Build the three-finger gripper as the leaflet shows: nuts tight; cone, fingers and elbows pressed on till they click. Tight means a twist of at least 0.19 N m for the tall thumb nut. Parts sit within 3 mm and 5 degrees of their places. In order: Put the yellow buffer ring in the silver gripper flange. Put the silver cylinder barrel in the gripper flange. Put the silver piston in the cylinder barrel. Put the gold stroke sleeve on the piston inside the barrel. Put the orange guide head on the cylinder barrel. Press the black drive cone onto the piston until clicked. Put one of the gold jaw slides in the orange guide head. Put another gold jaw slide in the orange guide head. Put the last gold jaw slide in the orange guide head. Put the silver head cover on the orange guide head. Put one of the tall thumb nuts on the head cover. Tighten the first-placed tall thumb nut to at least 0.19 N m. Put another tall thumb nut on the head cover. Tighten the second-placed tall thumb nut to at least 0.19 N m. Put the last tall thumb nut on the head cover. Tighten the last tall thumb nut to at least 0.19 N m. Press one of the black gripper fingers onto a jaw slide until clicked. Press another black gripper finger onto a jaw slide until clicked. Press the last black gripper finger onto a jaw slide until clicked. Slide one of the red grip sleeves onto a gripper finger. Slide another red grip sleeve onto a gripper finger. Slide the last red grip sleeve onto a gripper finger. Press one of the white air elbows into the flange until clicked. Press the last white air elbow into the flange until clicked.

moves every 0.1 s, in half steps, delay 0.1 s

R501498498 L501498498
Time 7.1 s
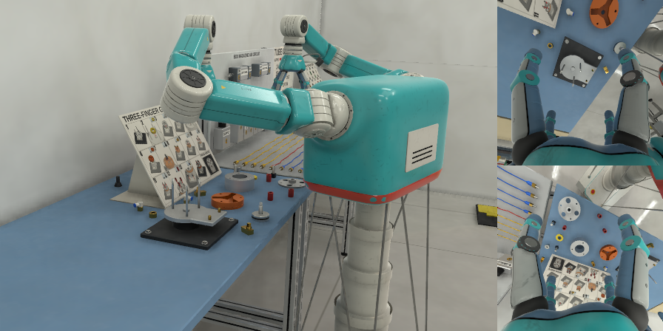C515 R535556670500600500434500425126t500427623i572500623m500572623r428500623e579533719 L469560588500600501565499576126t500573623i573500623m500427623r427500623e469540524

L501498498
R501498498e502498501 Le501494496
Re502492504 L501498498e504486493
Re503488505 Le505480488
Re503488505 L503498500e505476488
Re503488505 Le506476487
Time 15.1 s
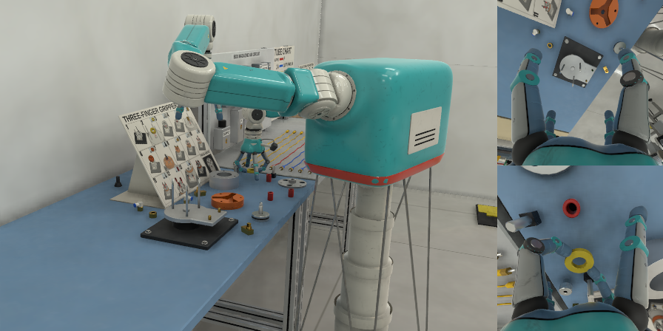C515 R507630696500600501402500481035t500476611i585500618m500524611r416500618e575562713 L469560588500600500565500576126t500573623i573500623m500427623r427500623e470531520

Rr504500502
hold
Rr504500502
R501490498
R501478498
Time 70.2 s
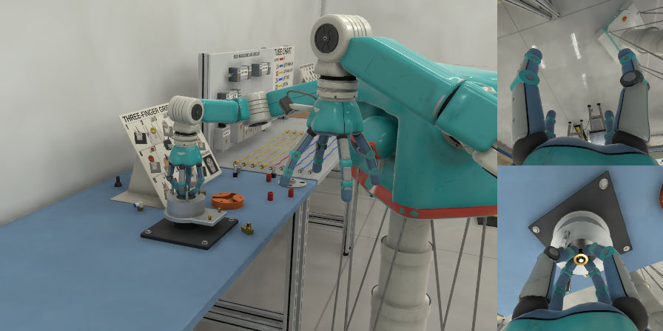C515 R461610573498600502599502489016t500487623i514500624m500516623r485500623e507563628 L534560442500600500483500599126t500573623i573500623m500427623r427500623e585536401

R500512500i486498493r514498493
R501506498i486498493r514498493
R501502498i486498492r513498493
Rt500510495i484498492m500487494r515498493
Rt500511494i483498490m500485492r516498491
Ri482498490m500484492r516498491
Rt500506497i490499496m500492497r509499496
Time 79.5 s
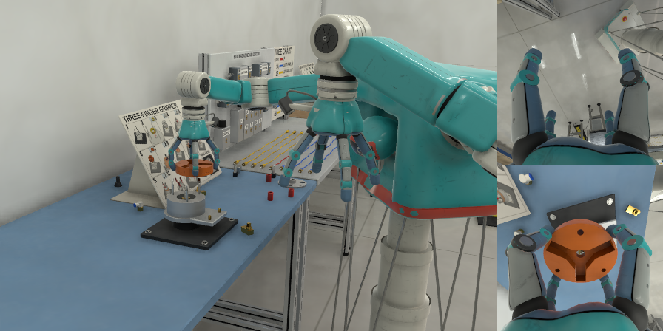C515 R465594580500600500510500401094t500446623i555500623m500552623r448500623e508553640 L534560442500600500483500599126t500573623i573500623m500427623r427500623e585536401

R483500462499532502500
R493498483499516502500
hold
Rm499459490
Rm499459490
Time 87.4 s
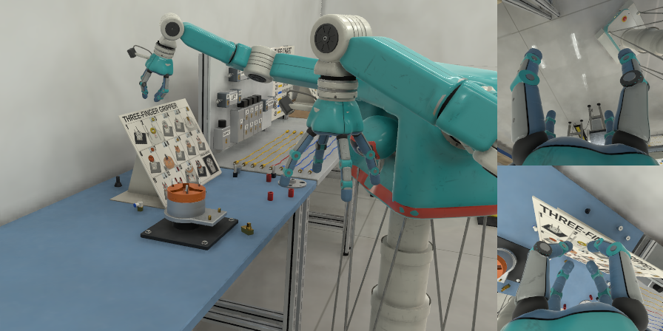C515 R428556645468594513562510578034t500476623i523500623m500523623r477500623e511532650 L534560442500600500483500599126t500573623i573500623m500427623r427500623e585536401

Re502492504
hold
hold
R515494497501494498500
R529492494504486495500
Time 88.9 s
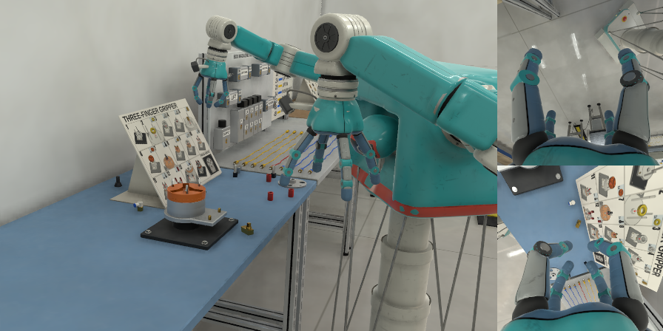C515 R478561633485599506473490596034t500476623i524500623m500523623r476500623e537530679 L534560442500600500483500599126t500573623i573500623m500427623r427500623e585536401

R613542473500436482500e550486528
R609546475497438485500e550488525
R596548477498446487500e543494521
R577542482498456490500e529496512
R551532486497470492500e519500509
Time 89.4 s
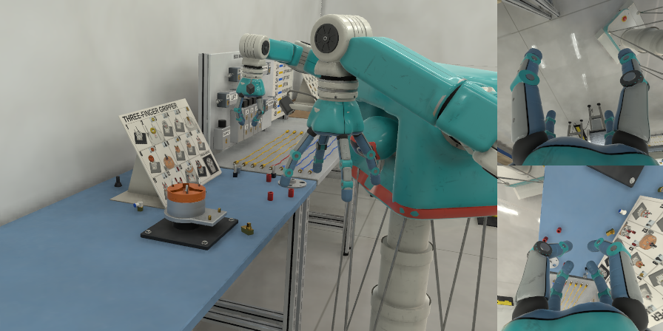C515 R503572626495600502429495570034t500476623i524500623m500523623r476500623e547528684 L534559442500600500483500599126t500573623i573500623m500427623r427500623e585536401

R532520491497482495500e510500504
R517508496498490499500e506502502
Re503504503
hold
hold
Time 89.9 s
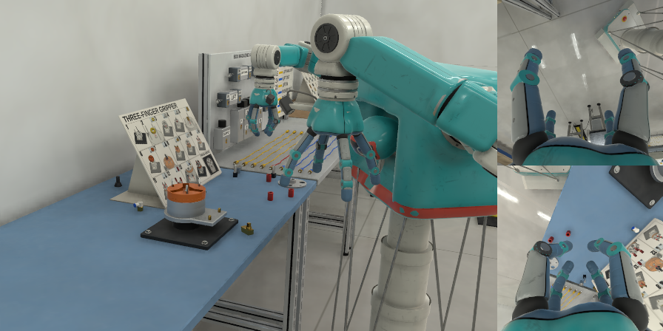C515 R512578624498600500418499558034t500476623i524500623m500523623r476500623e550528686 L534559442500600500483500599126t500573623i573500623m500427623r427500623e585536401

R500496500
B500500494
B500500483
B500500469
R503496503 L502496501 B500499456
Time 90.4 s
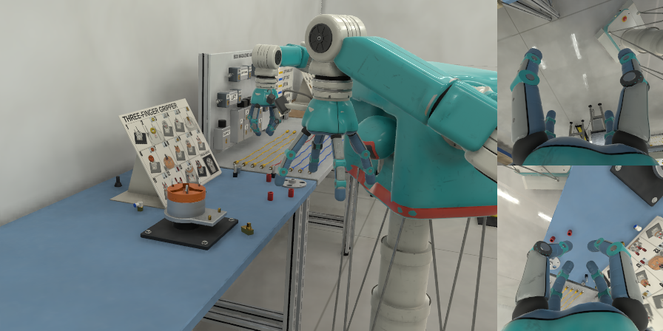C515 R513578626499600500420499560034t500476623i524500623m500523623r476500623e552528686 L531560444500600500486500599126t500573623i573500623m500427623r427500623e583536401

B500498447
R500498503 B500497438
R503498500500502500500 L499498502 B500496430
B500494426
R500498500 B501491423
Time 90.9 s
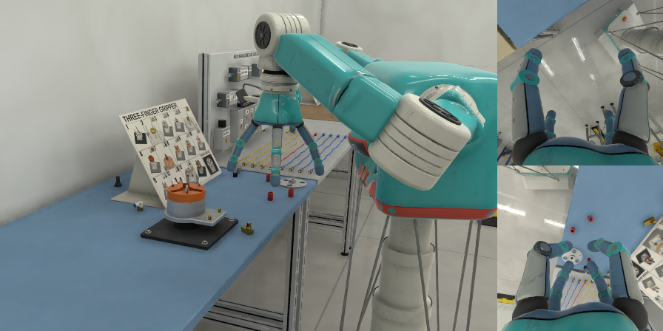C515 R533578642499600500435499576034t500476623i524500623m500523623r476500623e582528692 L511560460500600500507500600126t500573623i573500623m500427623r427500623e554536406

B500490422
B499488426
B498485432
B498483435
B498481441
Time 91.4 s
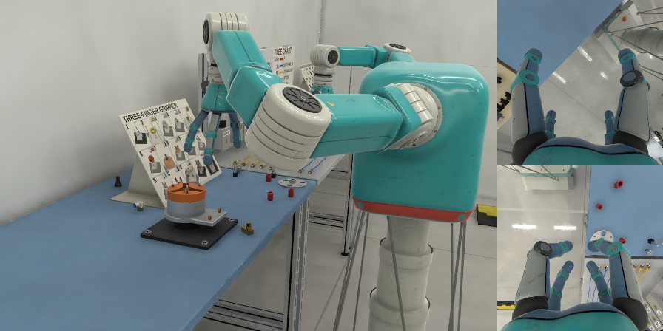C515 R562578656499600501461499592034t500476623i524500623m500523623r476500623e628528688 L487560489500600500536500593126t500573623i573500623m500427623r427500623e509536427

L503496500 B498479449
R500496500 B498477461
B498476469
B499475479
L501498498 B502474488
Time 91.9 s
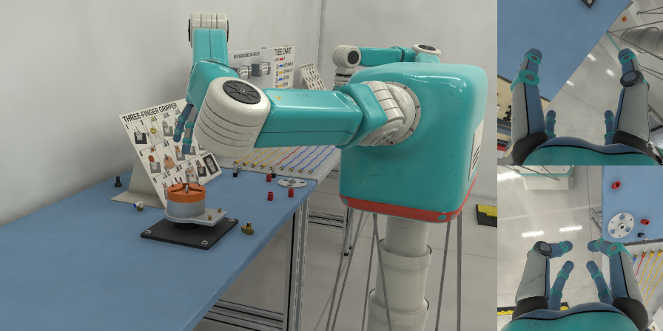C515 R576578659499600501473499596034t500476623i524500623m500523623r476500623e643528683 L481559502500600500547500588126t500573623i573500623m500427623r427500623e495536437

R501496498 B513473495
B529473504
R492502506498498499500 B544475518
L490502502 B552477522
R496496499 B555477522
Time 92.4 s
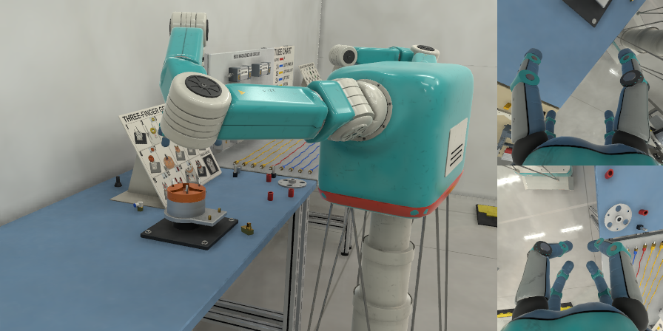C515 R571578667499600501477499597034t500476623i524500623m500523623r476500623e643528686 L467560515500600500552500585126t500573623i573500623m500427623r427500623e480536449

R504496498 L505494497 B552478523
B542479523
B528479523
B514479525
B506479530
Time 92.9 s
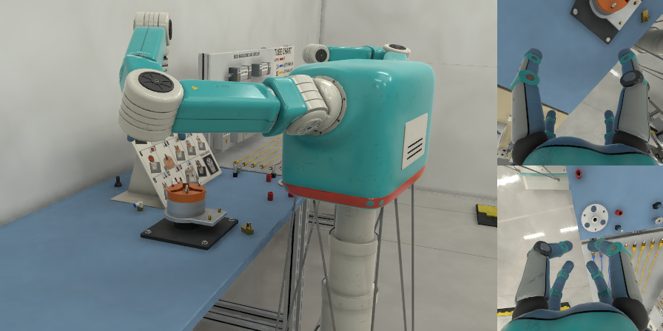C515 R554578677500600500477500597034t500476623i524500623m500523623r476500623e625528697 L451560525501600500552500585126t500573623i573500623m500427623r427500623e462536460

B504480523
B504481521
B503481532
B502482539
R503494497 L504496495 B502483542
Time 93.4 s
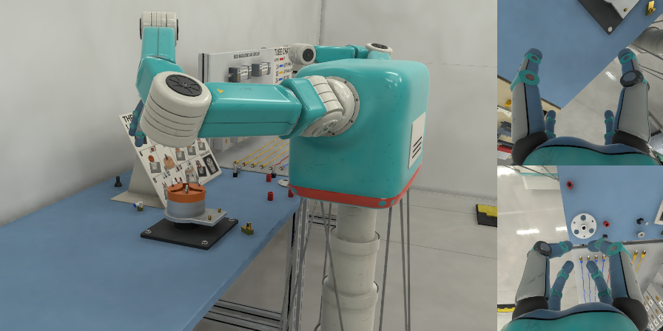C515 R541578675499600500466499594034t500476623i524500623m500523623r476500623e610528703 L457560512500600500542500591126t500573623i573500623m500427623r427500623e473536450

B502485547
R497498500 B502485557
B502486564
B501488568
B501490573
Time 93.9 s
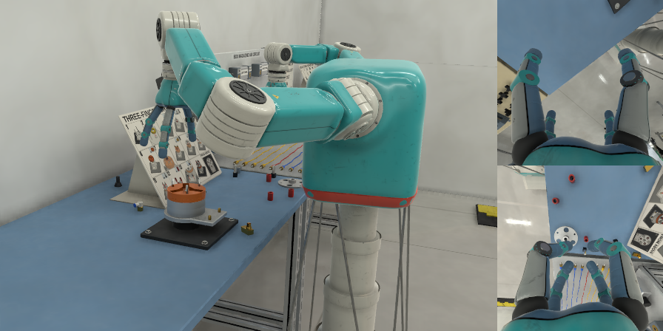C515 R521578668499600500448499586034t500476623i524500623m500523623r476500623e584529709 L469559492500600500524500597126t500573623i573500623m500427623r427500623e497535435

R498498499 L501498498 B501491577
L501496498500498500500 B501493581
L501496498 B500495583
B500497584
B501500585
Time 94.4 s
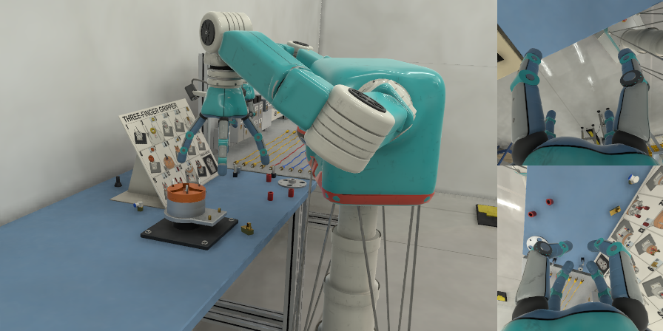C515 R491578649499600500424499565034t500476623i524500623m500523623r476500623e534529707 L497559466500600500491500600126t500573623i573500623m500427623r427500623e544535420

B501502586
B501504586
B501506585
B502509580
R500496497 B501511577
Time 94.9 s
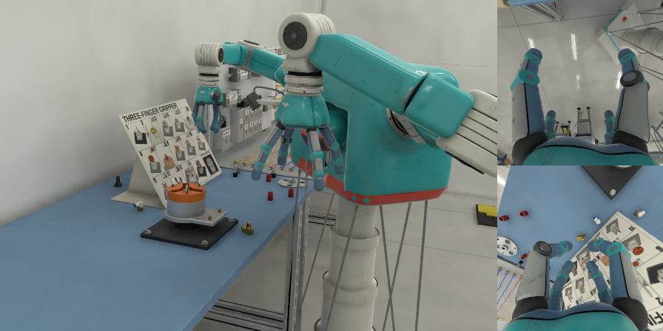C515 R470578625499600500409499542034t500476623i524500623m500523623r476500623e500529695 L526559451500600500465500594126t500573623i573500623m500427623r427500623e580535419

B501512572
B501514566
B500517560
B500518555
L500498500 B500520551
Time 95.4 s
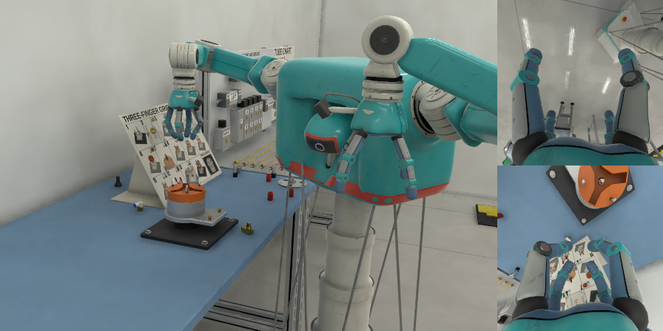C515 R456578598499600500402499518034t500476623i524500623m500523623r476500623e467529673 L554560444500600500442500582126t500573623i573500623m500427623r427500623e615535427

B500522541
B500523533
R500498503 B500524528
L500496500500502500500 B499526520
B498526513
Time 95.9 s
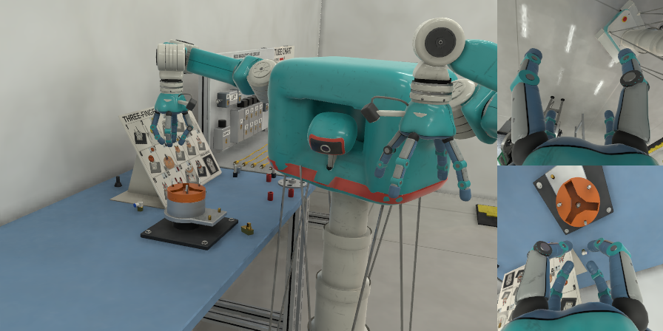C515 R450578582499600500400499504034t500476623i524500623m500523623r476500623e449529654 L570560442500600500431500573126t500573623i573500623m500427623r427500623e636535436

hold
R505496504
L502498501
hold
hold
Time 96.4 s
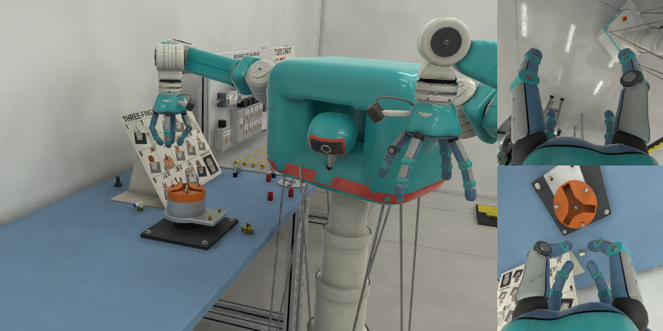C515 R450578581499600499400499502034t500476623i524500623m500523623r476500623e448529653 L571560443500600500431500572126t500573623i573500623m500427623r427500623e637535437

hold
hold
hold
hold
R502498501 L502498501 B500500500
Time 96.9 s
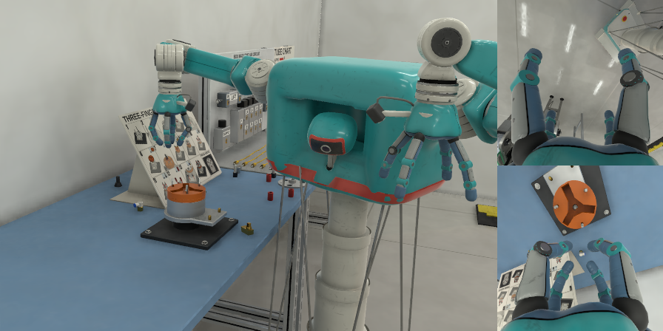C515 R450578580499600499400499502034t500476623i524500623m500523623r476500623e447529653 L571560443500600500430500572126t500573623i573500623m500427623r427500623e637535437

R502498501 L502498501
R500500500e500494500 Le504492501
Re499486502 L503498503e506486502
Re499482502 Le509482502
Re497482500 Le510480504
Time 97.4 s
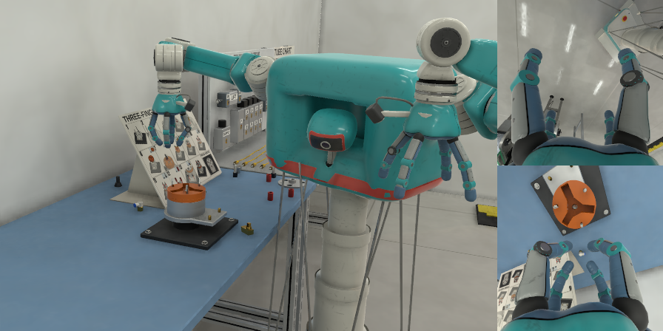C515 R450578580499600499400499502034t500476623i524500623m500523623r476500623e447526653 L571560443500600500431500572126t500573623i573500623m500427623r427500623e638533437

Re497482500 Le510478504
Re497482500 Le509478502
Re498480499 L502496504e509476505
R503496500e498478499 Le509474505
Re497480500 Le510478504
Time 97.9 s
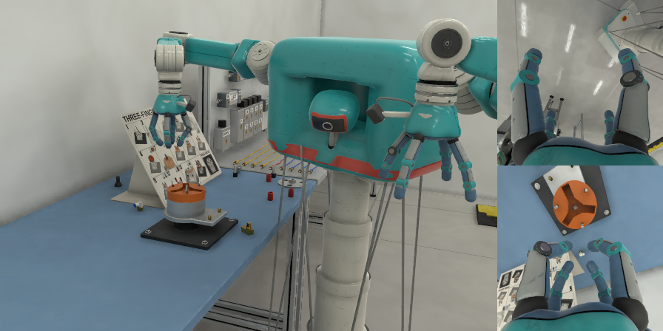C515 R450578580499600500400499502034t500476623i524500623m500523623r476500623e447522653 L571560443500600500431500572126t500573623i573500623m500427623r427500623e640528438

Re500482500 Le506478505
Re500484500 Le505478504
R502496501e500488500 Le503484503
Re502490501 L502496501e506490502
R500494500 L502494501e503492503
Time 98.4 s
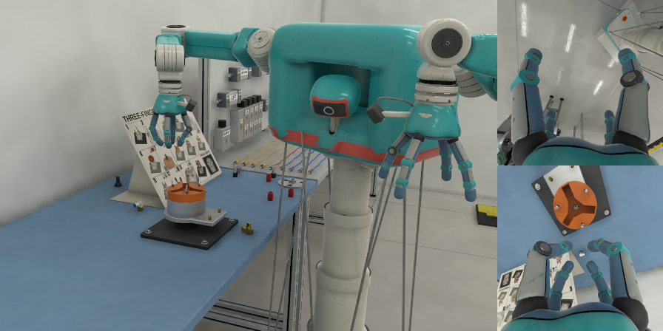C515 R450578580499600500400499502034t500476623i524500623m500523623r476500623e446518652 L571560443500600500431500572126t500573623i573500623m500427623r427500623e642522439

Re502496501 Le503494500
R502496501e502502501 Le500498500
Re502504501
hold
hold
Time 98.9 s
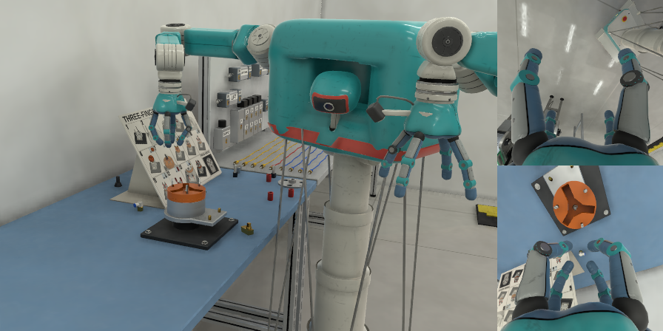C515 R450578580499600500400499502034t500476623i524500623m500523623r476500623e446516652 L572560443500600500431500572126t500573623i573500623m500427623r427500623e642521440

R488500505500506500500
R471504509500514500500
R444510515500526500500
R421516521498536499500
R400522527500544500500
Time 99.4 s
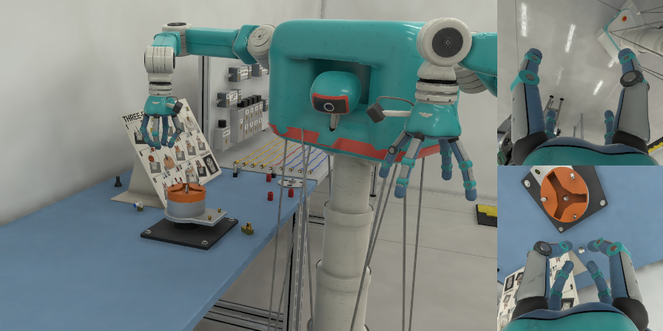C515 R442580583499600500401499516034t500476623i524500623m500523623r476500623e447516654 L572560443500600500431500572126t500573623i573500623m500427623r427500623e642521440

R391526528500548500500
R390526529500550500500
R388526532500550500500
R391528538502550501500
R394530543502548501500
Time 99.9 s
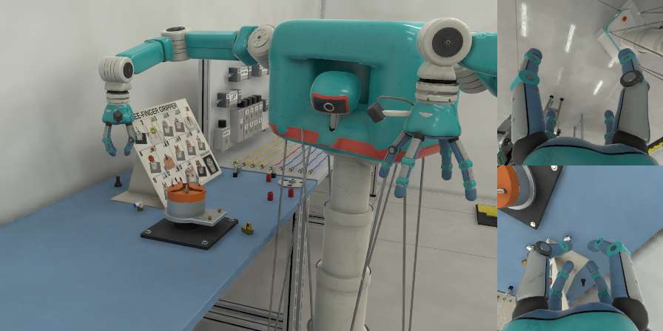C515 R409589592500600500421500561034t500476623i524500623m500523623r476500623e446521652 L572560443500600500431500572126t500573623i573500623m500427623r427500623e642521440

R397532551500546500500
R404534560500544500500
R414538572500542503500
R429538582500536503500
R460534598500526503500
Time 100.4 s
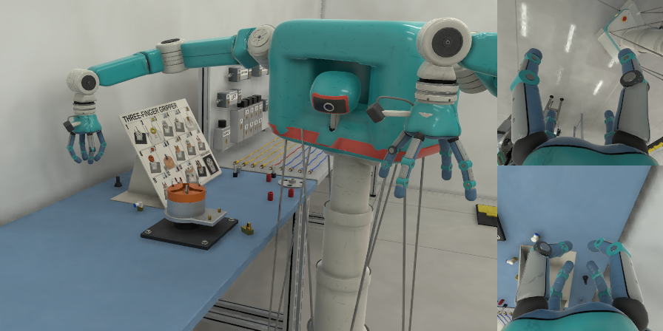C515 R385599610500600500451500587034t500476623i524500623m500523623r476500623e445529647 L571560443500600500431500572126t500573623i573500623m500427623r427500623e642521440

R494530611502516501500
R514526618502508501500
R527526616500504500500
R532526612e532474552
R536526611
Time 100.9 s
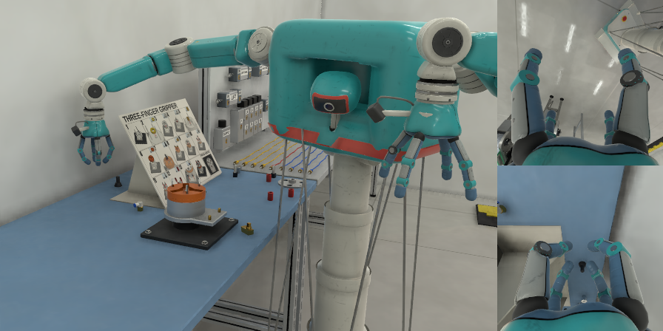C515 R387607637500600500458500591034t500476623i524500623m500523623r476500623e450528657 L572560443500600500431500572126t500573623i573500623m500427623r427500623e642521440

R535522604
R532520591
R523514565
R514506539
R507502519500502500500 L500498500
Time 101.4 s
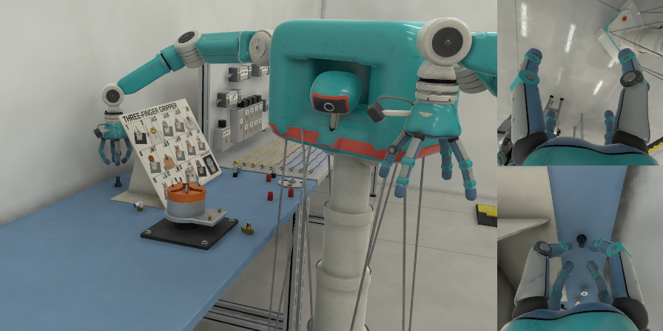C515 R395613660500600500458500591034t500476623i524500623m500523623r476500623e457523667 L572560443500600500431500572126t500573623i573500623m500427623r427500623e642521440

hold
hold
hold
hold
Re491488492
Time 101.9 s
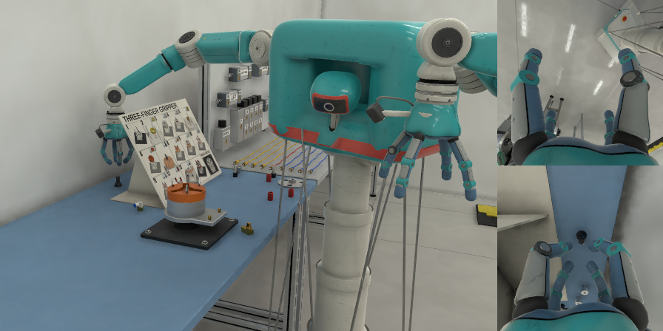C515 R395613661500600500459500591034t500476623i524500623m500523623r476500623e458523668 L572560443500600500431500572126t500573623i573500623m500427623r427500623e642522440

R501498498e489478488
Re489478488
hold
Re489488491
Re489484488
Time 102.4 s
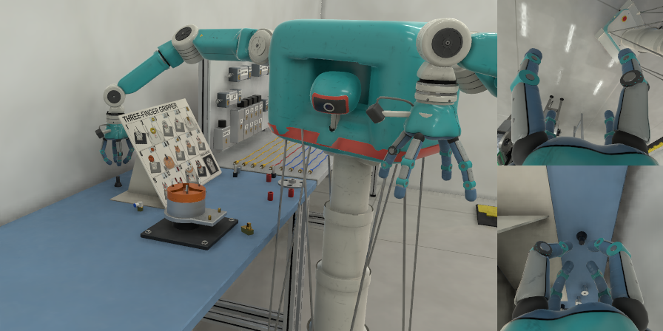C515 R395613661500600500459500591034t500476623i524500623m500523623r476500623e455520665 L572560443500600500431500572126t500573623i573500623m500427623r427500623e642522440

Re489486488 Le500496500
hold
hold
R500494500500498500500
hold
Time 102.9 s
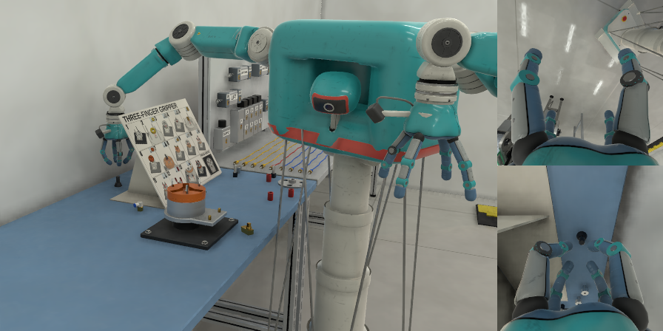C515 R395613661500600500459500591034t500476623i524500623m500523623r476500623e454517663 L571560443500600500431500572126t500573623i573500623m500427623r427500623e642521440

hold
hold
R500508503
R500520503
R499536504e492528488
R498546506
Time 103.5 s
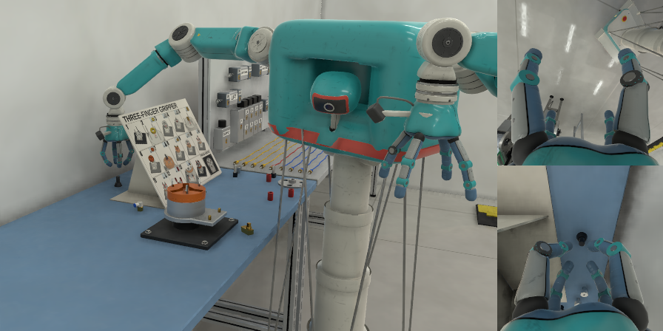C515 R395615661500600500458500591034t500476623i524500623m500523623r476500623e453519663 L572560443500600500431500572126t500573623i573500623m500427623r427500623e642521440

R497546503
R502540501
R502526501
R502514501
hold
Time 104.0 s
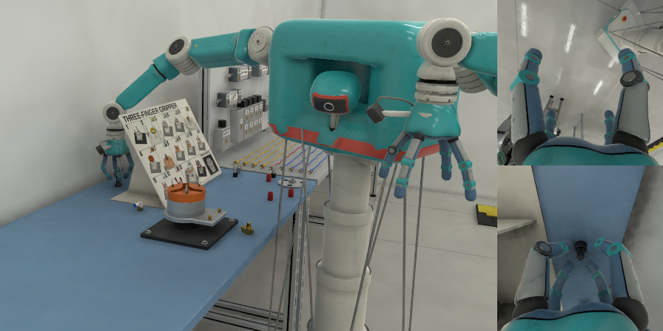C515 R394627662500600500458500591034t500476623i524500623m500523623r476500623e452529659 L572560443500600500431500572126t500573623i573500623m500427623r427500623e642521440

hold
hold
Rt500505500i495500500m500495500r505500500
hold
Rt500505500i495500500m500495500r505500500
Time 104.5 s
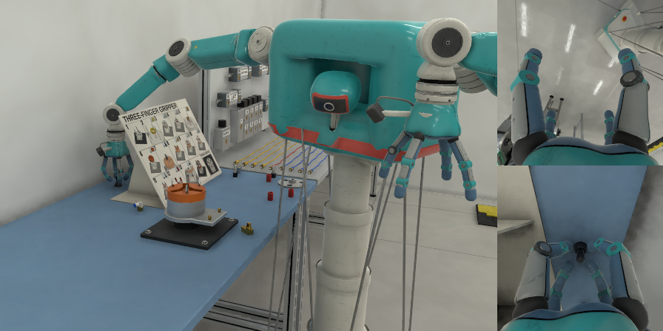C515 R395627662500600500458500591030t500478623i522500623m500522623r478500623e452529659 L572560443500600500431500572126t500573623i573500623m500427623r427500623e642521440

Rt500505500i495500500m500495500r505500500
Rt500505500i495500500m500495500r505500500
Rt500505500i495500500m500495500r505500500
Rt500505500i495500500m500495500r506500500
Rt500505500i495500500m500495500r506500500
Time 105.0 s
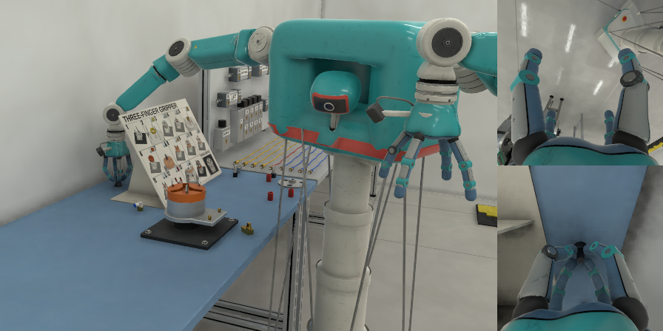C515 R395627662500600500458500591015t500486623i515500623m500515623r485500623e452529659 L572560443500600500431500572126t500573623i573500623m500427623r427500623e642521440

Rt500505500i494500500m500494500r506500500
Rt500505500i494500500m500496500r506500500
R500498500t500504498i494500497m500493497r507500497
Rt500511493i483500489m500482489r518500489
Rt500518487i474500480m500473480r527500479
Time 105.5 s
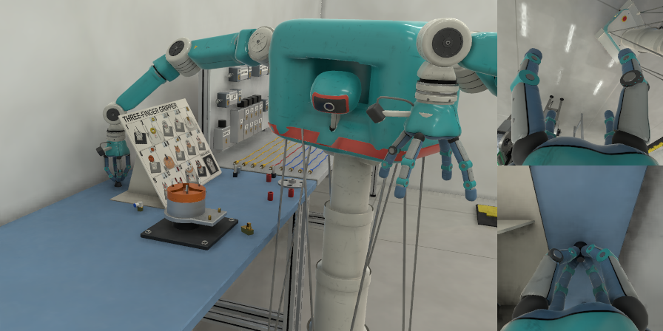C515 R395627662500600500458500591008t500490624i511500624m500511624r490500625e452530659 L572560443500600500431500572126t500573623i573500623m500427623r427500623e642521440

Rt500519486i472500479m500471478r528500478
R502494501m500472479
R502488501t500518488
R502480501r526500480
R500472500
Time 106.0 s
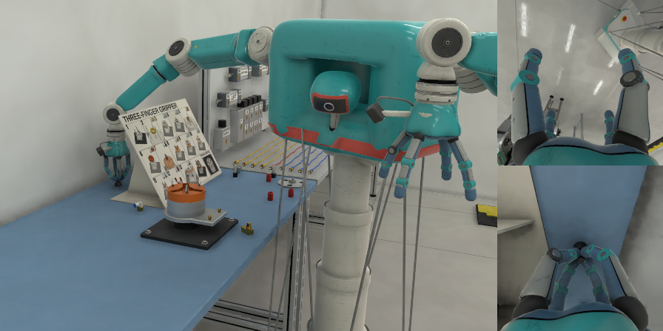C515 R395627662500600500458500591006t500492622i510500623m500511623r491500623e452529660 L571560443500600500431500572126t500573623i573500623m500427623r427500623e642521440

R499466502
R500468500
R500476500
hold
R502494501
